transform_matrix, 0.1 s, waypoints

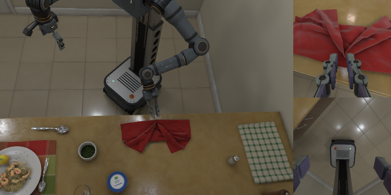R 606 27 405, 0 0 -100, 0 -100 0, 106. L 421 520 66, 35 68 -65, 87 -49 -4, 16. Camera 918 759 1295, -39 -24 -89, -66 75 8
right matrix: 1.000 0.001 -0.003 0.606 0.001 -1.000 -0.002 0.027 -0.003 0.002 -1.000 0.405; gripper: 0.106
left matrix: 0.339 0.873 0.350 0.421 0.551 -0.486 0.678 0.520 0.763 -0.036 -0.646 0.066; gripper: 0.016

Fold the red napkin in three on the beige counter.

right matrix: 1.000 0.001 -0.002 0.607 0.001 -1.000 -0.002 0.027 -0.002 0.002 -1.000 0.406
left matrix: 0.341 0.873 0.348 0.422 0.552 -0.486 0.678 0.521 0.761 -0.039 -0.647 0.067
